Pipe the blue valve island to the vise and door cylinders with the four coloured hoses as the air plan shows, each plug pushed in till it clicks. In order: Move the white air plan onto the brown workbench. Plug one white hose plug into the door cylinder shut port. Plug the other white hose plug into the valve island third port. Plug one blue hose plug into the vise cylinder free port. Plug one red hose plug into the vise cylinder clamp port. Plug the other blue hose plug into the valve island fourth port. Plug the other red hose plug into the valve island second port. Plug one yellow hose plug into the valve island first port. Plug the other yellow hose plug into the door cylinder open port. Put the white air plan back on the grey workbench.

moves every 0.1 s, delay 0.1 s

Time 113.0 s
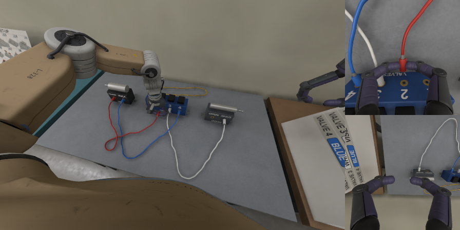C554 R594560303507600495402508519030t500476630i500523630e609485248 L482630349499600496405501532007t500513629i500489629e439539325 E514554

hold
Lt500485491i500525482
hold
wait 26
L501498506500499500500
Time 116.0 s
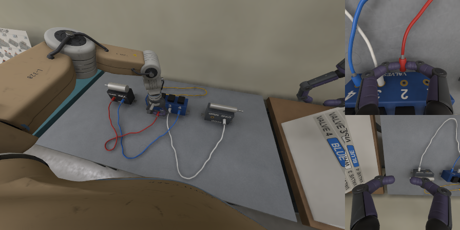C554 R594560303507600495402508519030t500476630i500523630e609485248 L482630349499600496405501531007t500513629i500489629e439539325 E514554

L502497512500498500500
L502497511
L502498509
L501499507
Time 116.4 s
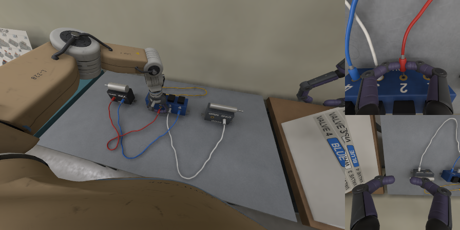C554 R594560303507600495402508519030t500476630i500523630e609485248 L483629355499600495405501530007t500513629i500489630e442539325 E514554

L500499504
L500498504
L500498504
Li500525480
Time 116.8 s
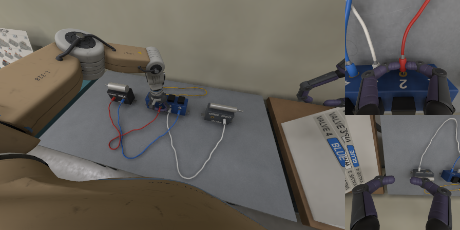C554 R594560303507600495402508519030t500476630i500523630e609485248 L483629357499600495405501530007t500513629i500489630e444539325 E514554

hold
L500498501
hold
hold
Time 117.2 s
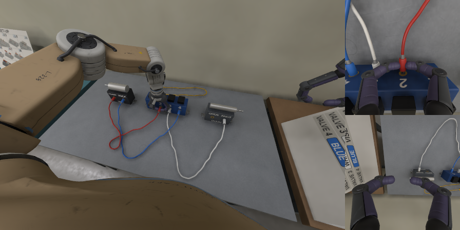C554 R594560303507600495402508519030t500476630i500523630e609485248 L483629357499600495405501530007t500513629i500489630e445539325 E514554

L500498502
L501498505
L501498506
L501498507
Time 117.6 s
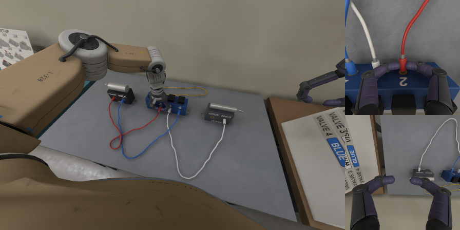C554 R594560303507600495402508519030t500476630i500523630e609485248 L484629359499600495405501530007t500513629i500489630e446540325 E514554

L502498508
L502497510
L502498511
L502498510t500484490i500525482
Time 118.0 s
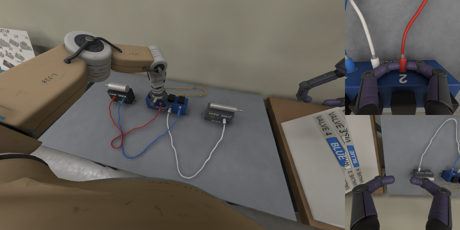C554 R594560304507600495402508519030t500476630i500523630e609485249 L484630361499600494405501530007t500513629i500489630e449540325 E514554

hold
hold
L500498504
L499499500
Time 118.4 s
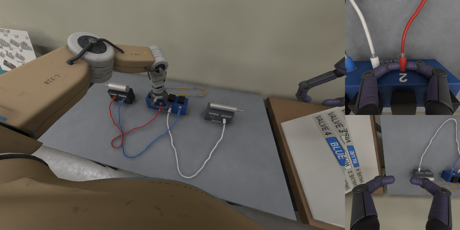C554 R594560304507600495402508519030t500476630i500523630e609486250 L484630361499600496405501530007t500513629i500489630e449541325 E514554

L498499497
L498498495
L498498495
L499499495
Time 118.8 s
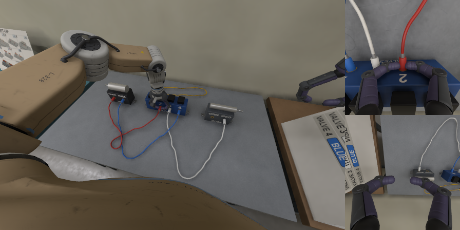C554 R594560303507600495402508519030t500476630i500523630e609485248 L484629359500600496405501530007t500513629i500489630e446540324 E514554

hold
hold
L499499497t500488492i500520487
L499499498t500496498i500508497
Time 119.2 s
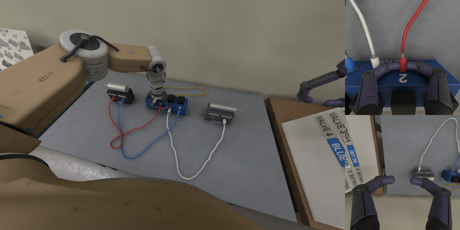C554 R594560303507600495402508519030t500476630i500523630e609485247 L484629359500600496405501530007t500513629i500489630e446540324 E514554

Lt500501500i500499500
Lt500503500i500497500
L499499498t500505500i500495500
L499498498t500511501i500489500
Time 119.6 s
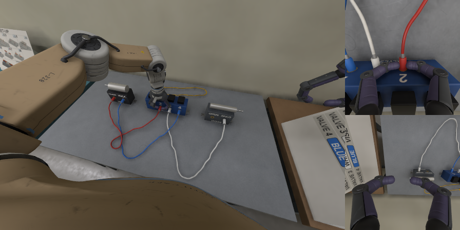C554 R594560303507600495402508519030t500476630i500523630e609485248 L484629359499600495405501530014t500516629i500486630e447540324 E514554

L498492498
L498485497t500505500i500494500
L498476494t500500499
L497468493t500499500
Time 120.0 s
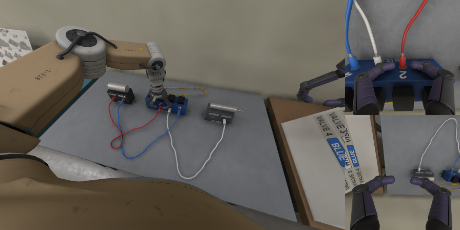C554 R594560303507600495402508519030t500476630i500523630e609485248 L484624358500600496405501530031t500524630i500477630e444536324 E514554

L493465493
L489463495e489471498
L476459493e477464496
L463456490499499500500e465462493
